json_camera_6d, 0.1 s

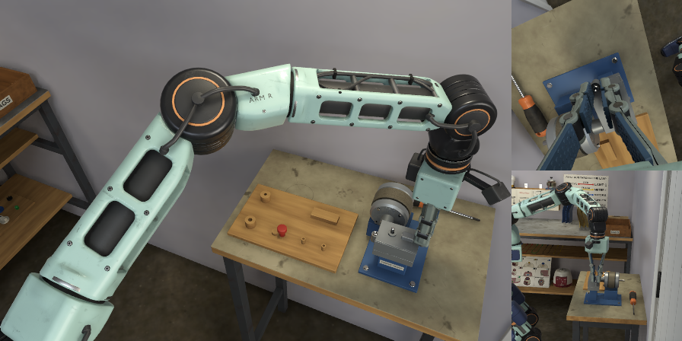R 305 110 784, 9 70 71, -53 64 -56, 13. Base. Camera 773, -8 -70 -71
{"arm": {"position": [0.305, 0.110, 0.784], "rotation": [0.844, 0.321, -0.429, -0.528, 0.638, -0.561], "gripper": 0.013}, "base": [0.000, 0.000, 0.000]}

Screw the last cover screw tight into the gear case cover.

{"arm": {"position": [0.306, 0.109, 0.783], "rotation": [0.994, -0.012, -0.112, -0.069, 0.715, -0.696], "gripper": 0.023}, "base": [0.000, 0.000, 0.000]}
